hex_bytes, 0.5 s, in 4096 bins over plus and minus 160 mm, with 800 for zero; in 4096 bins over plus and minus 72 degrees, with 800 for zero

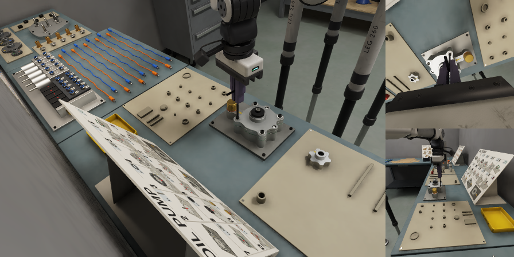R 62 400 493, 0 100 0, -52 0 85, 4. Base. Camera 527, -9 71 70, 99 13 0

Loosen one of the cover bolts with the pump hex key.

7FF800806801804702FFF800800800
